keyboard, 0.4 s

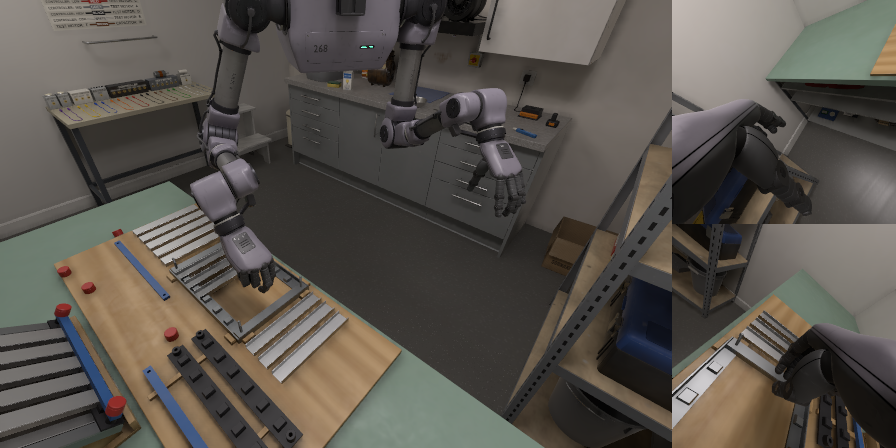R -162 548 515, -1 100 0, 76 1 -65, 11, tips 15 34 125, 22 60 126, 5 60 126, -11 40 66, -27 38 59. L 378 421 680, 0 100 0, -32 0 95, 96, tips 15 12 123, 26 -105 124, 5 -106 125, -16 -106 122, -40 -102 103. Base. Camera 634, 1 60 80, 100 -2 0

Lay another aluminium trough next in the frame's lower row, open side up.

R> d73 s63
